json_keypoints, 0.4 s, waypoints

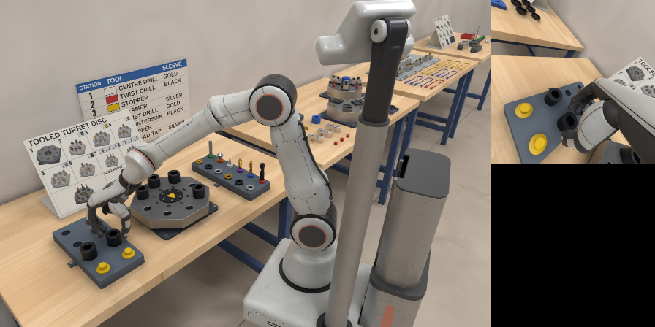R 649 163 79, -1 -1 -100, 97 26 -1, 54, tips 21 29 177, 34 104 178, 9 104 178, -14 57 94, -30 55 84. Base. Camera -132 803 855, 39 -78 -50, -89 -45 1
{"arm": {"points": [650.5, 163.5, 199.0, 613.6, 153.0, 79.4, 685.1, 172.2, 78.6], "thumb": [21.2, 28.6, 176.5], "index": [33.6, 103.8, 178.0], "middle": [9.0, 104.2, 177.7], "ring": [-14.0, 57.2, 93.7], "little": [-30.3, 55.4, 84.4]}, "base": [0.0, 0.0, 0.000]}

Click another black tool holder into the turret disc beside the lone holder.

{"arm": {"points": [649.8, 163.1, 178.5, 613.2, 152.9, 58.8, 684.9, 172.0, 58.2], "thumb": [21.2, 28.7, 176.5], "index": [33.4, 103.6, 178.0], "middle": [9.0, 104.9, 178.0], "ring": [-14.1, 57.2, 93.9], "little": [-30.0, 55.4, 83.8]}, "base": [-0.1, -0.2, 0.000]}
